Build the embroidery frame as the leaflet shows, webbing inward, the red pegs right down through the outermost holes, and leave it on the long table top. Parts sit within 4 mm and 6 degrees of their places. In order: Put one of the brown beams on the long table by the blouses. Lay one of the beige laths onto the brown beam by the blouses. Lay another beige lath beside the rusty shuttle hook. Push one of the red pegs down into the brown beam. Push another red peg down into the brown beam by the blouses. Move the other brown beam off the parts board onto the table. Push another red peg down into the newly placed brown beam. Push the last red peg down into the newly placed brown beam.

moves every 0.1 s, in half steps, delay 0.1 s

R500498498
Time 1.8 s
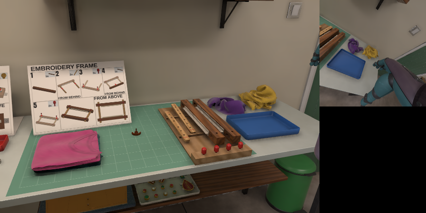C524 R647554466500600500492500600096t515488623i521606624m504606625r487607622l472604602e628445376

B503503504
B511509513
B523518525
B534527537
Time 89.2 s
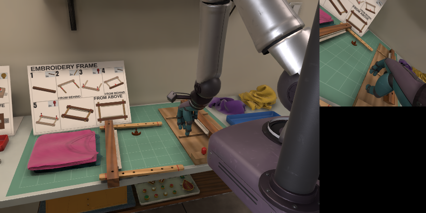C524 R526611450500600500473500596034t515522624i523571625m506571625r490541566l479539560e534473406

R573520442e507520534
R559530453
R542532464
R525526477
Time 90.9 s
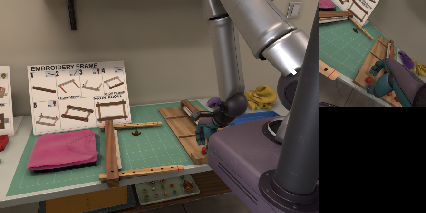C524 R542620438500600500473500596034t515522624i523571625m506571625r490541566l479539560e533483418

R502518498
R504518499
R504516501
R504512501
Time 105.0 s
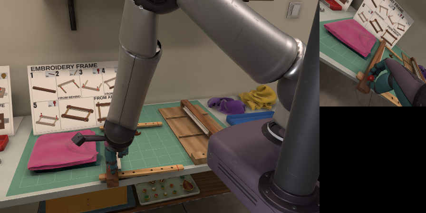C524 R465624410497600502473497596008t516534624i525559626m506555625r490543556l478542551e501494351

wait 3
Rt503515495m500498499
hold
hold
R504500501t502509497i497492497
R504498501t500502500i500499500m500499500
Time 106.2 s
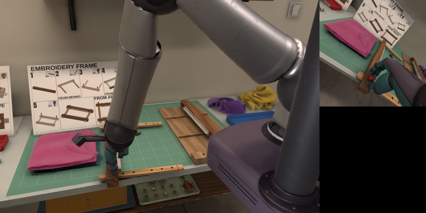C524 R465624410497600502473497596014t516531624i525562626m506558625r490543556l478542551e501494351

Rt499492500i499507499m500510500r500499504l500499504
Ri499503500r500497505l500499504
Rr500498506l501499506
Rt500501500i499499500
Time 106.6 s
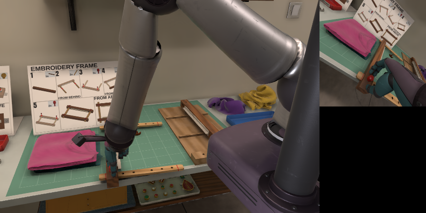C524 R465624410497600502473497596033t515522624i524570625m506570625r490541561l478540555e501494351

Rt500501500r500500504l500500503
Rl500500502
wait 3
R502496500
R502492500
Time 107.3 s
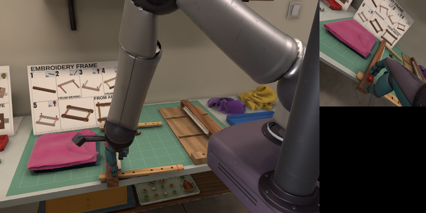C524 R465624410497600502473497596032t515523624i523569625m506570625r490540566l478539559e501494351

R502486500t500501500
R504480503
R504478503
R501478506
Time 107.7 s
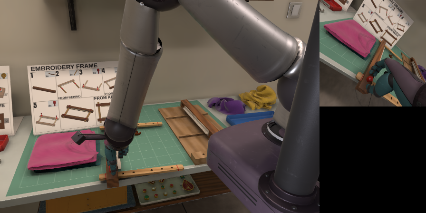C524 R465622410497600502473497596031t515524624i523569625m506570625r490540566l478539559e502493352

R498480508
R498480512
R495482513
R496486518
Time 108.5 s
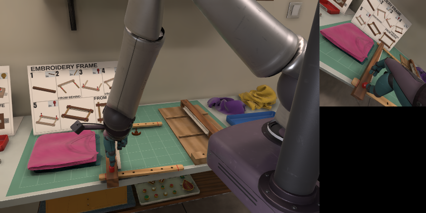C524 R463617414497600502473497596031t515524624i523569625m506570625r490540566l478539559e504488357

Re499502506
hold
hold
hold
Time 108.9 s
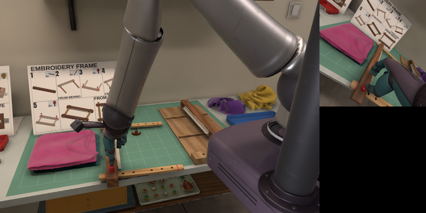C524 R463617416497600502473497596031t515524624i523569625m506570625r490540566l478539559e503489358

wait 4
R504500499
hold
R502502500
R502502500
R502504500
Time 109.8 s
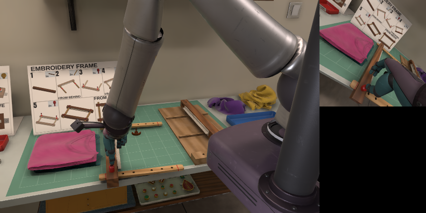C524 R463617416497600502473497596031t515524624i523569625m506570625r490540566l478539559e503489358

hold
R502502500
hold
R502502500
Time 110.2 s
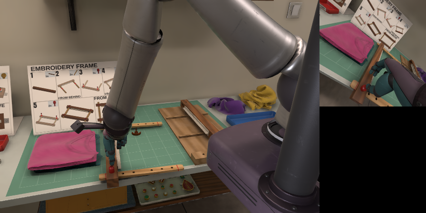C524 R463618416497600502473497596031t515524624i523569625m506570625r490540566l478539559e503490358

R500502498
R500502498
R500502498
R502504500
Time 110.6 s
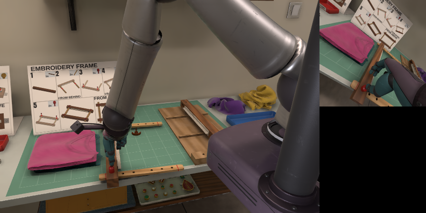C524 R462619416497600502473497596031t515524624i523569625m506570625r490540566l478539559e503490358

hold
R502504498
R502506498
R502500500
R502498500
hold
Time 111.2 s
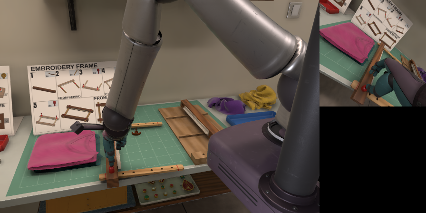C524 R462619416497600502473497596030t515524624i523569625m506570625r490540566l478539559e502490358

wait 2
Rt500501500
hold
R508490500
R518478504
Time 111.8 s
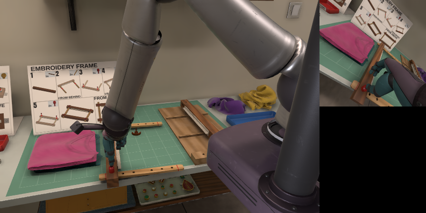C524 R462619416497600502473497596030t515525624i523569625m506570625r490540566l478539559e502490358

R537468508
R558468514
R576476520e514488464
R587486522e513486488
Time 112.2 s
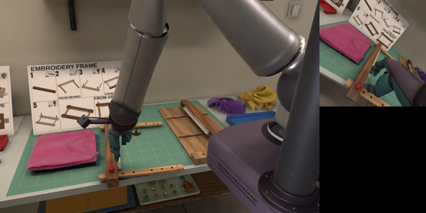C524 R468614418497600502473497596030t515525624i523569625m506570625r490540566l478539559e505487357

R593494525e517474538
R599496527498502498500e528460583
R600496529e534456601
R600492529e539460600
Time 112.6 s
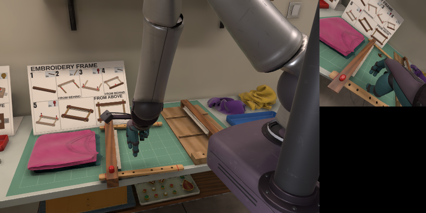C524 R483613422497600502473497596030t515525624i523569625m506570625r490540566l478539559e508483360

R601492527e540466594
R601492525500498500500
R601494523
R601496525
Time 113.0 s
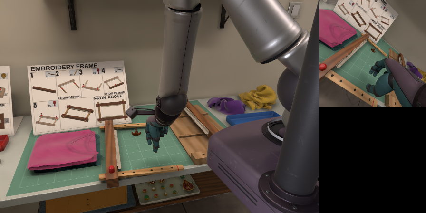C524 R499612427498600502473498596030t515525624i523569625m506570625r490540566l478539559e514477376

R601498527
R602498529
R602498529498500500500
R603498527
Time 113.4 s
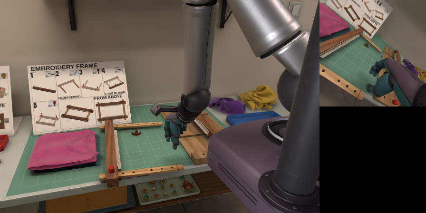C524 R515612431498600502473498596030t515525624i523569625m506570625r490540566l478539559e521474389

R605498528498500498500
R607498526
R605498524
R604502521
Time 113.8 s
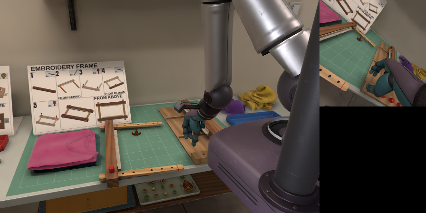C524 R531612436499600501473499596030t515525624i523569625m506570625r490540566l478539559e530474402

R598510520
R595520524
R585528522
R570530518
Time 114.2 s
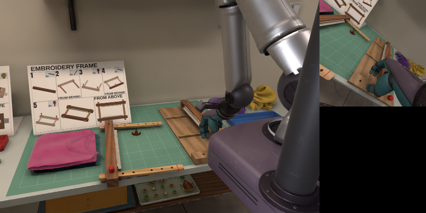C524 R546614440499600501473499596030t515525624i523569625m506570625r490540566l478539559e539476414

R549526510
hold
R515506499
hold
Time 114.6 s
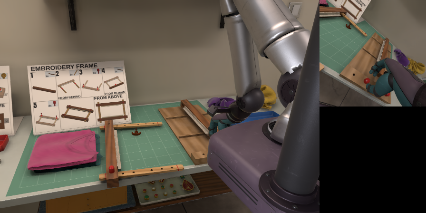C524 R554618442499600501473499596030t515525624i523569625m506570625r490540566l478539559e544481423

hold
hold
R500502500
R498506500
R498510500
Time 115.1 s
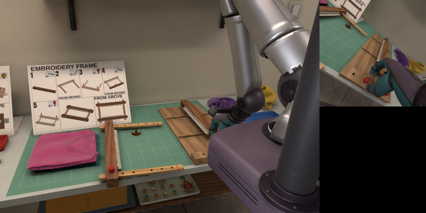C524 R554618442499600501473499596030t515525624i523569625m506570625r490540566l478539559e544482424

R498514500
R500516498e481522510
R500518498e481524512
R500518498e483524513
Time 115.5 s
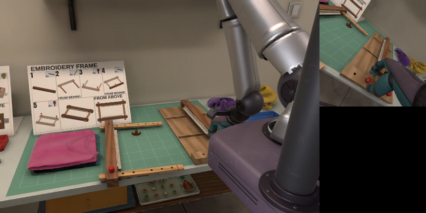C524 R554620442499600501473499596030t515525624i523569625m506570625r490540566l478539559e543484425

R500518498e489522514
R500514498e493518513
R500510498
R500506498
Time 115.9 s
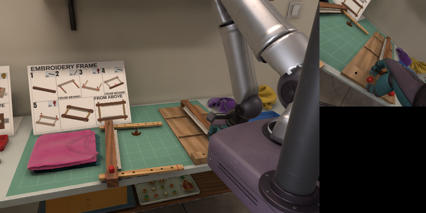C524 R554623442499600501473499596030t515525624i523569625m506570625r490540566l478539559e541488427

hold
hold
R502500498
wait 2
Rt500505500i500496500m500496500
hold
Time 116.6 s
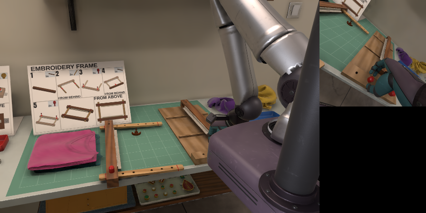C524 R553624442499600501473499596030t515525624i523569625m506570625r490540566l478539559e540489428

Rt500505500i500496500m500496500
Rt500504500i500496500m500496500
Rt500504500i500496500m500496500
Rt500504500i500496500m500496500
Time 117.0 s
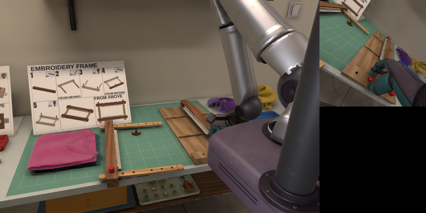C524 R553624442499600501473499596020t515530624i523565625m506565625r490540566l478539559e540489428

Rt500504500i500496500m500496500
Rt500504500i500496500m500496500
Rt500499500i501500500m500496500
Rt500506498i500498499m500498499
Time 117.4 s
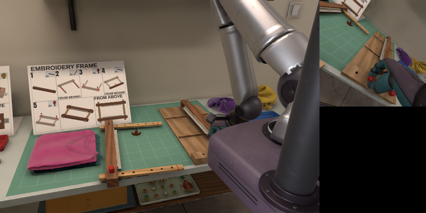C524 R553623442499600501473499596013t515533625i524561626m506561625r490540566l478539559e540489428

Rt501513495i499495498m500496498r500500497l501500498
Rt501517494i498493498m500496497
Rt501512497i499495499m500496498r500500497l501500497
Rt501511497i499494498m500495498r500500497
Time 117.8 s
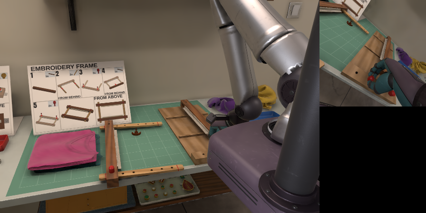C524 R553624442499600501473499596011t515535624i524560625m506560625r490540564l479539558e540489428

Rr500500497l500500498
Rt501512496r500500497l500500498
Rr500500497l500500498
Rm499494497l500501498
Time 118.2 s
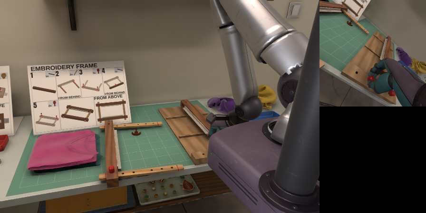C524 R553624442499600501473499596011t515535624i524560625m506561625r490540561l479540555e540489428

Rt501513496r500501497l500501498
Ri499494498l500501498
Rl500501498
Ri499493498r499501499
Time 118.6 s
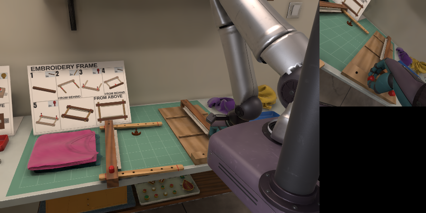C524 R553624442499600501473499596010t515535624i524560625m506560625r490541557l478541552e540489428

Rt501514495m500494498l500501499
Rr499502499
hold
Rt502515495m500493497
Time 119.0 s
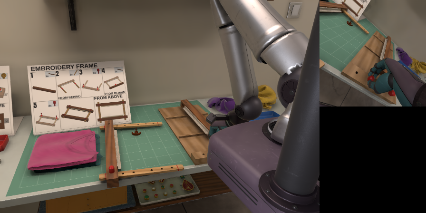C524 R554624442499600501473499596010t515535624i524560625m506560625r490542556l478542551e540489428

Ri498493497
R502496500i498492497
R502492500
R502486500
R502482500
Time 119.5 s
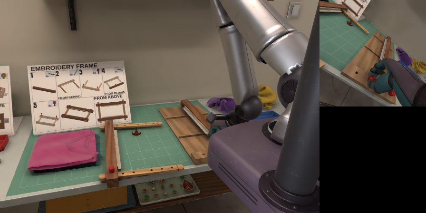C524 R554623442499600501473499596010t515535624i524560625m506560625r490543556l478542551e540489428

R502478498
R502478498
R502476498
R502476498
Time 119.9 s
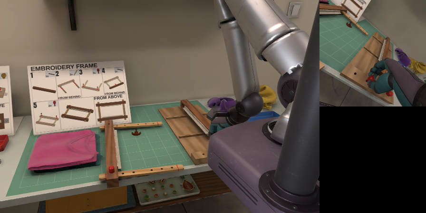C524 R554620442499600501473499596010t515535624i524560625m506560625r490543556l478542551e542485425

R502476500
R502478498
R502478498
R500478498
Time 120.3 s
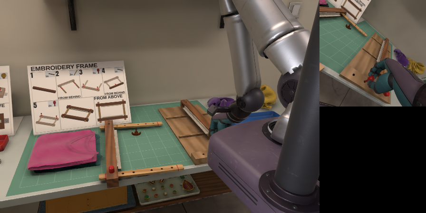C524 R554617442499600501473499596010t515535624i524560625m506560625r490543556l478542551e544481422

R500480498
R500484500
hold
hold
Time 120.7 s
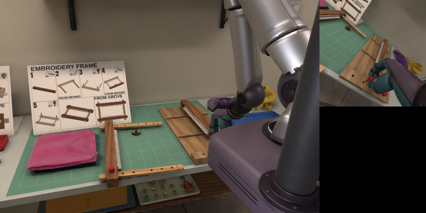C524 R554613442499600501473499596010t515535624i524560625m506560625r490543556l478542551e545477419

hold
hold
R489496504
R473492511
R451488519
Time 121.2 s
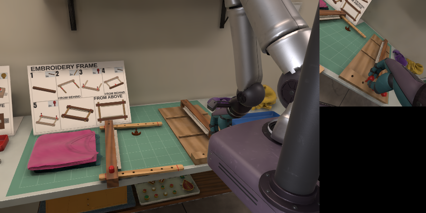C524 R553613442499600501473499596010t515535624i524560625m506560625r490543556l478542551e545476418

R434486525
R425484529
R420484532
R417488534
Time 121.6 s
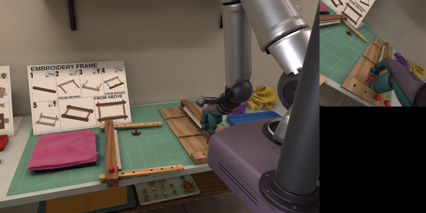C524 R544611446499600501473499596010t515535624i524560625m506560625r490543556l478542551e541474412

R417494534
R417496536
R419494536
R419494534
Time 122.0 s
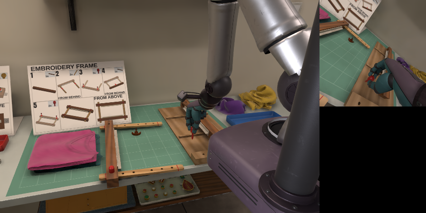C524 R531610452499600501473499596010t515535624i524560625m506560625r490543556l478542551e536473407

R418492532
R417494534
R415494536
R417498538
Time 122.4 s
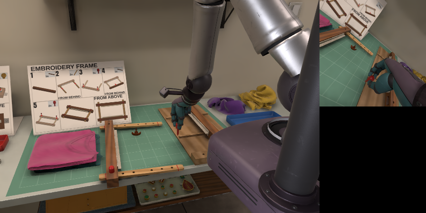C524 R517609457499600501473499596010t515535624i524560625m506560625r490543556l478542551e529475402

R419502538
R419502538
R418502540
R417500538
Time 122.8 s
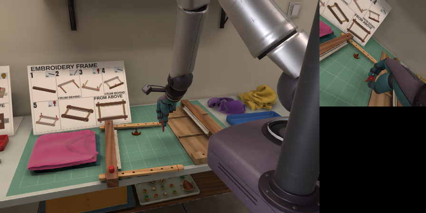C524 R504609464499600501473499596010t515535624i524560625m506560625r490543556l478542551e522479400

R417500536
R417498534
R421498535
R421498537
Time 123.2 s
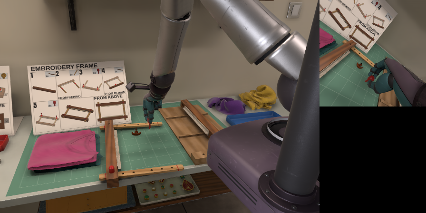C524 R490610470499600501473499596010t515535624i524560625m506560625r490543556l478542551e514485397

R423498537
R421498539
R421498539
R421500539
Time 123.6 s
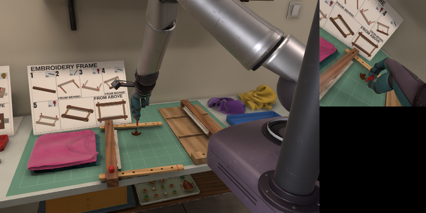C524 R477610476499600501473499596010t515535624i524560625m506560625r490543556l478542551e507492395

R419502534
R419502534
R419502534
R421508535
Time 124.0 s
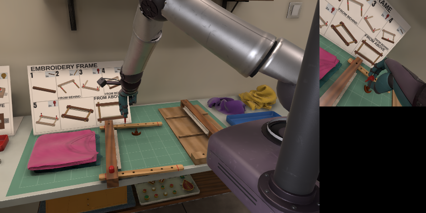C524 R464610482499600501473499596010t515535624i524560625m506560625r490543556l478542551e501501394

R423514535
R433518529
R448516524
R469510514
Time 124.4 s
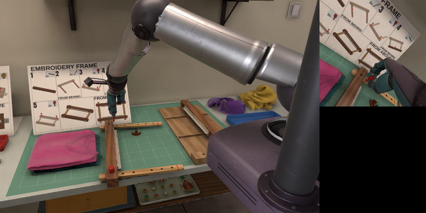C524 R451612488500600501473499596010t515535624i524560625m506560625r490543556l478542551e497512396

hold
hold
hold
hold
